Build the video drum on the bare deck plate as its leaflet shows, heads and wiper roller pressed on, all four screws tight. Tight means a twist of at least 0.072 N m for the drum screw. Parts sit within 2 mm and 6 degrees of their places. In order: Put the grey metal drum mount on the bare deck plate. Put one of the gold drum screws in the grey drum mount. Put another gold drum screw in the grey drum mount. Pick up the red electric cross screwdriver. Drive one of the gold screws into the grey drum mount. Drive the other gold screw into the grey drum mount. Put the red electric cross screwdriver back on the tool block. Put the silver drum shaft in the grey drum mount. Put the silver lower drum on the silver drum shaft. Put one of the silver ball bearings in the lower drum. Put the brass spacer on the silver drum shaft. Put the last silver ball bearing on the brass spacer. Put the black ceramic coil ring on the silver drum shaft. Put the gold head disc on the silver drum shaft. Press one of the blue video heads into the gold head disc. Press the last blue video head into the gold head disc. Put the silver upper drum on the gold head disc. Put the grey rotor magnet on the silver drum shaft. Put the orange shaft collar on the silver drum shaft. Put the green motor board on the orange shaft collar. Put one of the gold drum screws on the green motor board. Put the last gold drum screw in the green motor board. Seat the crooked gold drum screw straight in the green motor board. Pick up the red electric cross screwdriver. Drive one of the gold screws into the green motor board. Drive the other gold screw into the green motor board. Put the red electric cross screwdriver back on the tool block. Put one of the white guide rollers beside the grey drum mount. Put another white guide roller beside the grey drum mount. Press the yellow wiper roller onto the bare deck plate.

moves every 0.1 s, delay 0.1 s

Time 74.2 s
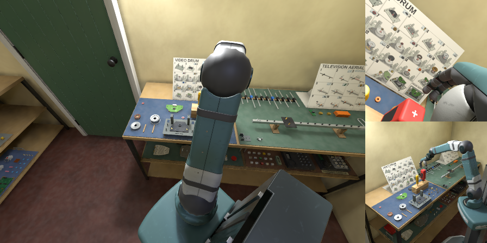C548 R552622429500600500529500596068t515505625i521588625m504588625e524538322 E457549

R500525500
R500523499
R500516500
R500510500
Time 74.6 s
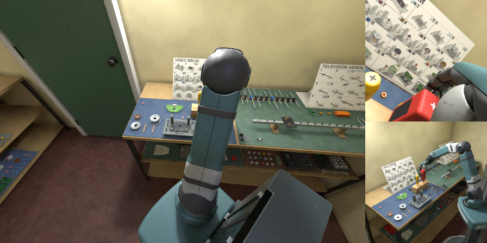C548 R552632429500600500529500596068t515505625i521588625m504588625e525539325 E457549

hold
hold
hold
Rt500504500i500495500m500495500
hold
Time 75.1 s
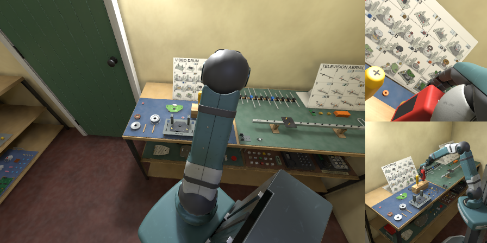C548 R552634429500600500529500596068t515505625i521588625m504588625e525540326 E457549

Rt500504500i500495500m500495500
Rt500504500i500495500m500495500
Rt500504500i500495500m500495500
Rt500504500i500495500m500495500
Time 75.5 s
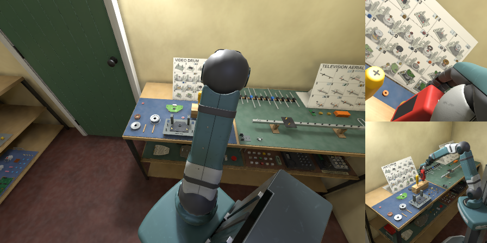C548 R552634429500600500529500596056t515510625i521581625m504581625e525540326 E457549

Rt500504500i500495500m500495500
Rt500504500i500495500m500495500
Rt500504500i500495500m500495500
Rt500504500i500495500m500500499
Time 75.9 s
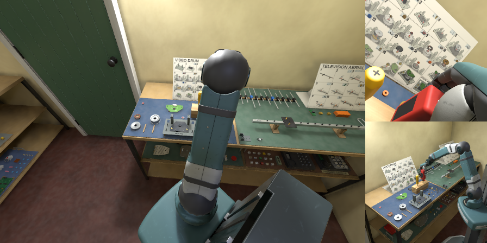C548 R552634429500600500529500596045t515515625i521575625m504576626e525540326 E457549

Rt500504500i500495500m500501500
Rt500505500i500495500
Rt500504499i500497499m500498500
Rt501515497i500491498m500494499
Rt502524494i500484496m500491498
R500500500t502527493i499482495m500491497
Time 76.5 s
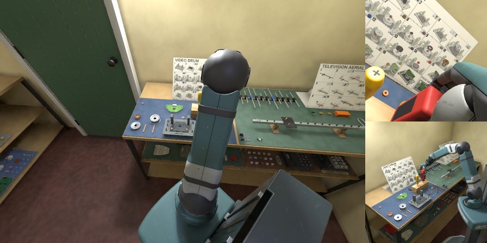C548 R552634429500600500529500596038t515519624i521571625m504574625e525540326 E457549

Rt502528492i499481494m500490497
hold
hold
R500495500
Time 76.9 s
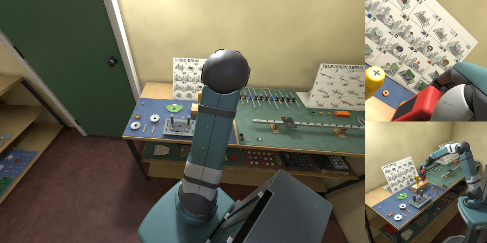C548 R552634429500600500529500596037t515520624i521570625m504573625e525540326 E457549

R500489500
R500478500
R500470500
R500459500
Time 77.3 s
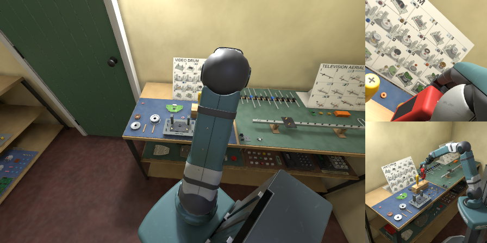C548 R552626429500600500529500596037t515520624i521570625m504573625e524538323 E457549

R498455498
R486461487500498500500
R472474476500496500500
R463489468500494500500
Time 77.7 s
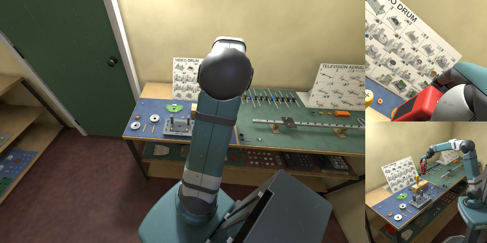C548 R546611424500600500526500597037t515520624i521570625m504573625e520534313 E457549

R459502465499493500500
R458509464499492500500
R457512464500492500500
R457514464500492500500
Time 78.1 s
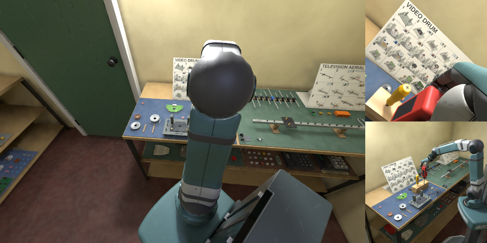C548 R529614409501600501515499599037t515520624i521570625m504573625e515530298 E457549

R457515465499491501500
R462514470499492501500
R468513475499493501500
R476510481499494500500
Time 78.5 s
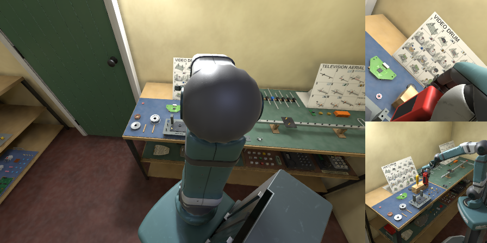C548 R514620396500600500504500600037t515520624i521570625m504573625e513529288 E457549

R483506488500496500500
R490502494
hold
hold
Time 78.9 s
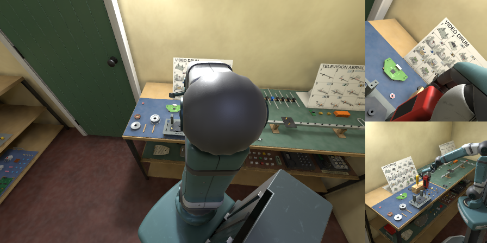C548 R509622393500600501500499600037t515520624i521570625m504573625e513529285 E457549

R500499500499500500500
R500499500
R500499500500500500500
hold
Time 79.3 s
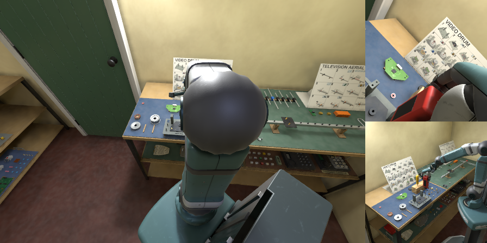C548 R509622393500600500500500600037t515520624i521570625m504573625e513529285 E457549

R500502500
R500505500499500500500
R500507500498500500500
R500506501
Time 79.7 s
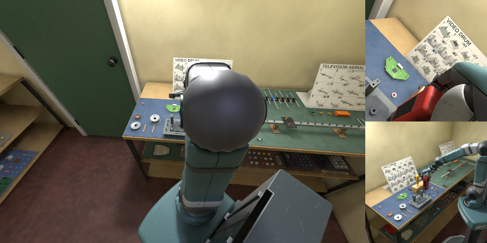C548 R509624393500600498500502600037t515520624i521570625m504573625e513529287 E457549

R500504501499500500500
R500502500
R500502500
R500502500
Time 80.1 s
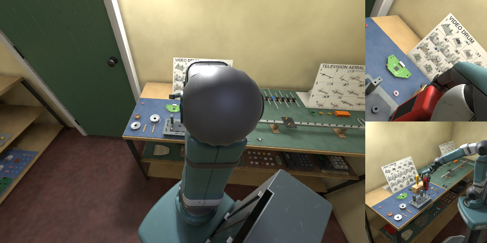C548 R509626393500600498500502600037t515520624i521570625m504573625e513529289 E457549

R500503500
hold
R500501499
hold
